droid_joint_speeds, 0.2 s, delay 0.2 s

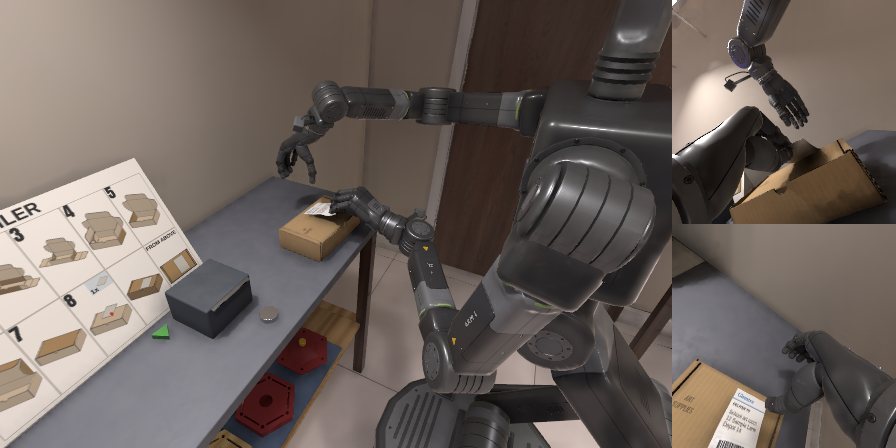R joints 81 23 -76 82 51 -81 58, 601 -86 945, -8 0 -100, 100 -3 -8, 75, tips 15 2 124, 21 91 125, 4 92 125, -12 92 122, -28 93 108. L joints 13 -1 -57 94 -89 -55 87, 476 -81 895, 91 -6 -42, -42 -1 -91, 0, tips 14 -40 124, 20 -50 125, 4 -51 125, -12 -46 121, -27 -49 109. Torso joints 285. Base. Camera 97 631 1364, 40 -74 -55, -88 -48 1

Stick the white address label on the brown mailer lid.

[0.00, 0.00, 0.00, 0.00, 0.00, 0.00, 0.00, 0.22, 0.000, 0.000, 0.000, 0.000, 0.000, 0.000, 0.000, 0.000, 0.000, 0.000, 0.000, 0.000, 0.000, 0.000, 0.000, -0.02, -0.01, 0.01, 0.02, 0.05, 0.01, -0.06, 1.00, 0.000, 0.000, 0.000, 0.000, 0.000, 0.000, 0.000, 0.000, 0.000, 0.000, 0.000, 0.000, 0.000, 0.000, 0.000, 0.000, 0.000, 0.000, 0.00]
